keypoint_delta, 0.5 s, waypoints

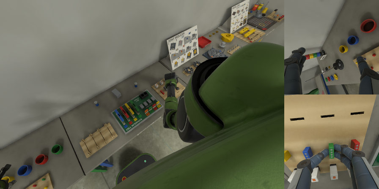R 227 894 637, -15 98 11, -79 -5 -62, 9, tips 0 -14 146, 12 13 147, -12 11 148. L -673 679 -27, -75 62 22, 60 78 -17, 126, tips 0 75 145, 12 -74 147, -12 -74 147. Base. Head -37 57. Camera 927, 0 84 54, 100 0 0

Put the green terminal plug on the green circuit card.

R485468489492500494507501505t500529482i500478489m500475487 L500500500 B500500500 E501500
